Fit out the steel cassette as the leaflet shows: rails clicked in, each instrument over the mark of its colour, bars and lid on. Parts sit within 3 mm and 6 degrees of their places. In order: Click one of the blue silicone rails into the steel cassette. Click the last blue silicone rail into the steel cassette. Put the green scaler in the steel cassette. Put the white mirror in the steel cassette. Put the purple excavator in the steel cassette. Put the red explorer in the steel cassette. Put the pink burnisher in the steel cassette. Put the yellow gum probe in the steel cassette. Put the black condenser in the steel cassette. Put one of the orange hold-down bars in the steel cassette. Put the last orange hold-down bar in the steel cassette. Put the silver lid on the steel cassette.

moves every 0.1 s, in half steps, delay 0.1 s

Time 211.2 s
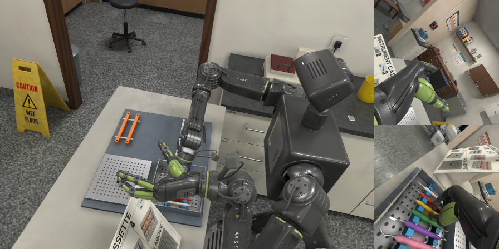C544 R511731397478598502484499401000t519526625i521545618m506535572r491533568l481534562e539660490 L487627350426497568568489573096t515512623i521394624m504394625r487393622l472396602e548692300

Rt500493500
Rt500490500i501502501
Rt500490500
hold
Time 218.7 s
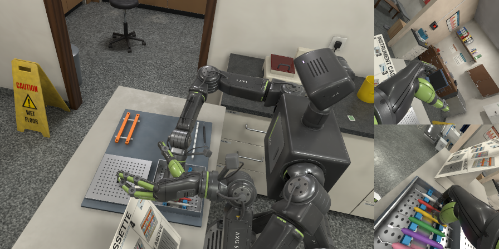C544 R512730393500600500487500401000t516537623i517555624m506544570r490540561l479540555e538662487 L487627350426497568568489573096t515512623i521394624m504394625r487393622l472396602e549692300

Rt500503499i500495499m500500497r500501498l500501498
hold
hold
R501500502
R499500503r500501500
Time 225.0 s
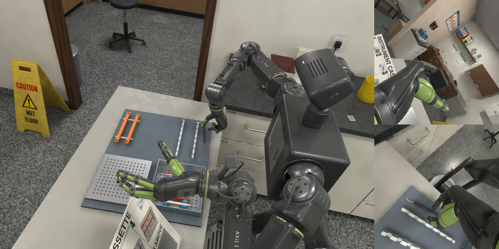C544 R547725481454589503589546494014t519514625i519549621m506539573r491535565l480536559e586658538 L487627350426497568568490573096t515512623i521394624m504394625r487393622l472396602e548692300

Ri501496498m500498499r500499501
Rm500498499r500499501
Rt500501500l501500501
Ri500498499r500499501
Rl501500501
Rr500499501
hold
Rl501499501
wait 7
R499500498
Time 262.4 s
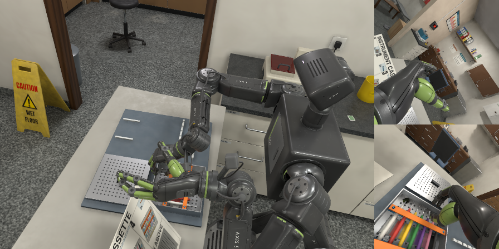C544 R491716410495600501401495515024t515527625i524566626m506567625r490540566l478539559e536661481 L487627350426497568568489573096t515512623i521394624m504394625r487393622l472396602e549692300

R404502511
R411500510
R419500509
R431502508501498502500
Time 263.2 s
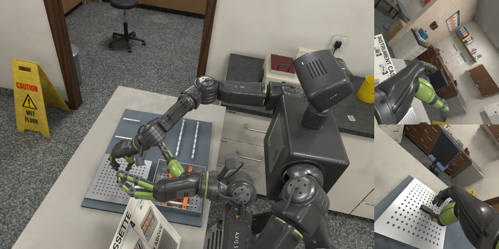C544 R459717413494600501401494514023t515528625i524566626m506567625r490540566l478539560e535663470 L487627350426497568567489573096t515512623i521394624m504394625r487393622l472396602e549692300

hold
hold
hold
R503516501t500498500i500502500m501501500
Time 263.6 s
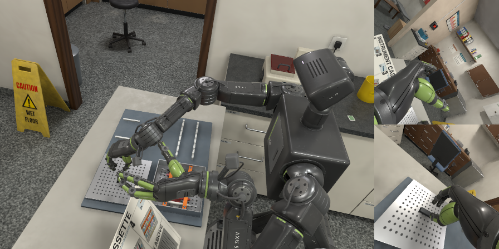C544 R457717413494600501401494513023t515528625i524566626m506567625r490540566l478539560e535663469 L487627350426497568568489573096t515512623i521394624m504394625r487393622l472396602e549692300

R503532501
R504544500
R503544501
R503536501
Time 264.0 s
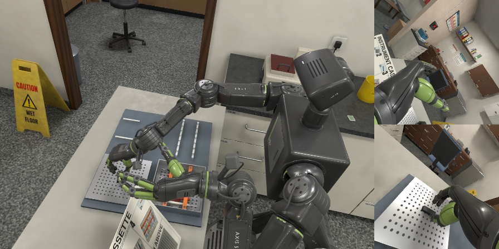C544 R458725413494600501401494513027t515526625i524568626m507568625r490540566l478539560e535668468 L487627350426497568568489573096t515512623i521394624m504394625r487393622l472396602e549692300

R503524501
R503512501498498501500
hold
hold
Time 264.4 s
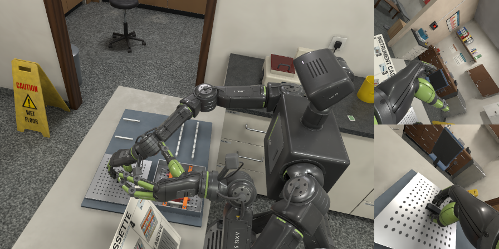C544 R457730413494600501401494513027t515526625i524568626m507568625r490540566l478539560e535670468 L487627350426497568568489573096t515512623i521394624m504394625r487393622l472396602e549692300

hold
Rt500507500i500493500m500495500
hold
Rt500506500i500493500m500495500
Rt500506500i500493500m500495500
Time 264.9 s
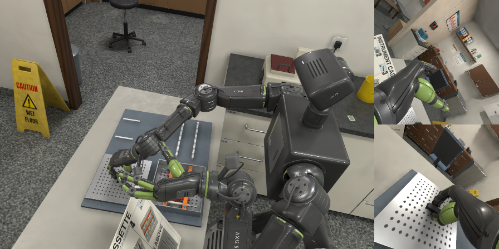C544 R457730413494600500401494513016t515532625i524562626m507563625r490540566l478539560e535671468 L487627350426497568568489573096t515512623i521394624m504394625r487393622l472396602e549692300

Rt500501500i500498500m500495500
Ri500499499m500497500
R504498500t501509497i499493497m499497498r500500499
Rt501516495i498490497m499495497r500500497l501500497e499510494
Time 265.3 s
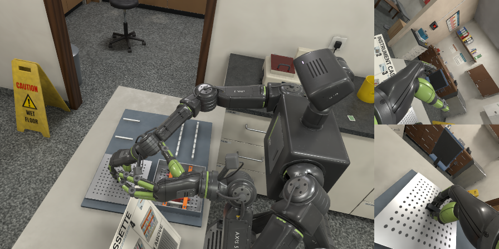C544 R457730413494600500401494513013t515532625i524560626m507560626r490540566l478539560e535671468 L487627350426497568568489573096t515512623i521394624m504394625r487393622l472396602e549692300

Rt502520493i498488496m499492496e503518497
R503496501500500500500r500500497
R503494501r500500497l501500498
R503490501t502518494r500500497l500500498
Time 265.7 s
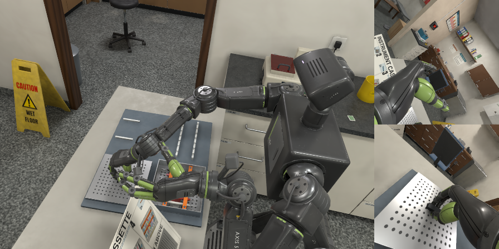C544 R457730412494600500401494513011t515534624i525559626m506560625r490540563l479539557e535673468 L487627350426497568568489573096t515512623i521394624m504394625r487393622l472396602e549692300

R503484501500500500500r500500497l500500498
R502474504r500500497l500500498
R502460504
R503444503r500501498l500501498
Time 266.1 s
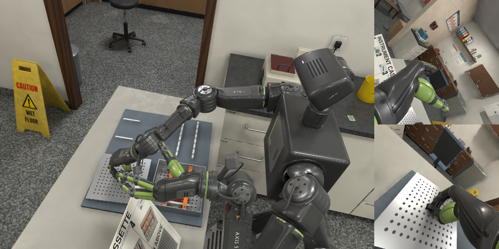C544 R457726412494600500401494513011t514534625i525559626m506560625r490540559l479540554e535670469 L487627350426497568568489573096t515512623i521394624m504394625r487393622l472396602e549692300

R515436500
R536434497
R559448494r500501499l500501499
R577472493
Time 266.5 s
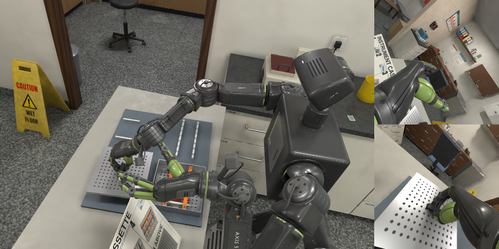C544 R462714412494600500401494513011t514534625i525559626m506560625r490541558l479541552e535665474 L487627350426497568568489573096t515512623i521394624m504394625r487393622l472396602e549692300

R584490492
R579498492r499501499l500501499
R571502493
R560506493e503502512
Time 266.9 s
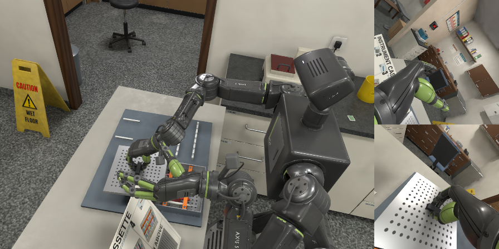C544 R479712410494600500401494513011t514534625i525559626m506560625r490542556l478542551e536666480 L487627350426497568568489573096t515512623i521394624m504394625r487393622l472396602e549692300

R550508496e501504502
R540510496e501506502
R532512497500500500500e501506502
R522510501
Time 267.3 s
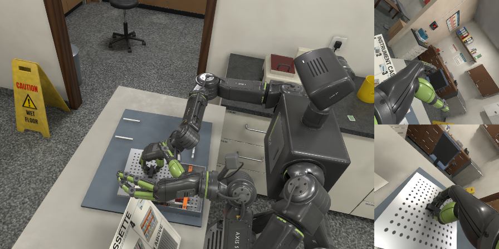C544 R489715409494600500401494513011t514534625i525559626m506560625r490542556l478542551e537667481 L487627350426497568568489573096t515512623i521394624m504394625r487393622l472396602e549692300

R513504501
R507500501
R504496500t504519493r500501500
hold
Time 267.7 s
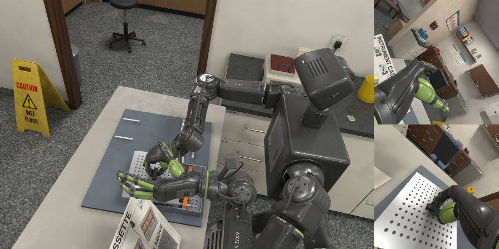C544 R491716409494600500401494513011t514534625i525559626m506560625r490542556l478542551e537667481 L487627350426497568568489573096t515512623i521394624m504394625r487393622l472396602e549692300

hold
hold
hold
hold
R520496500
